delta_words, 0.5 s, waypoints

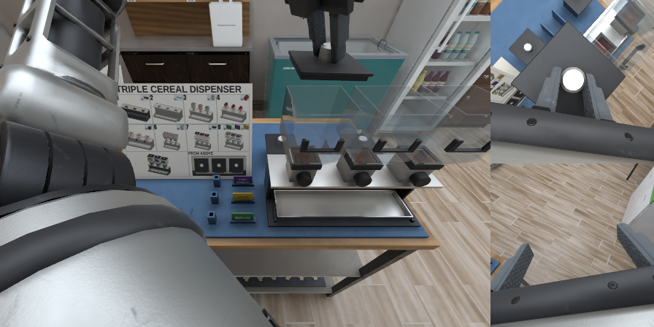R 516 48 -68, 80 53 29, 52 -36 -77, 110. L 134 88 340, 41 88 25, 50 1 -86, 29. Base. Head 45 46. Camera 510, 0 72 70, 100 0 0

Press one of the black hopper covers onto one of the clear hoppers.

R right 0 L right 1 down 29 near 24 tipright 1 close 10
